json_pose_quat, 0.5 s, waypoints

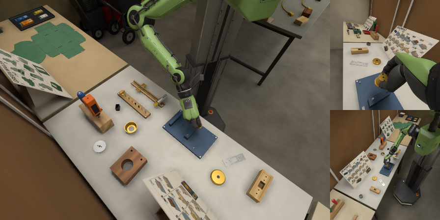R 304 -289 142, 21 29 -94, 94 -32 11, 20, tips 15 28 124, 22 65 126, 7 62 125, -10 43 55. Base. Camera 597 -556 806, -51 19 -84, 34 94 1
{"arm": {"position": [0.304, -0.289, 0.142], "rotation": [0.056, -0.793, -0.582, -0.171], "gripper": 0.020, "thumb": [0.015, 0.028, 0.124], "index": [0.022, 0.065, 0.126], "middle": [0.007, 0.062, 0.125], "ring": [-0.010, 0.043, 0.055]}, "base": [0.000, 0.000, 0.000]}

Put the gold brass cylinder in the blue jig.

{"arm": {"position": [0.247, -0.319, 0.102], "rotation": [-0.003, -0.740, -0.672, -0.015], "gripper": 0.005, "thumb": [0.020, 0.063, 0.109], "index": [0.020, 0.042, 0.118], "middle": [0.006, 0.048, 0.119], "ring": [-0.010, 0.043, 0.056]}}
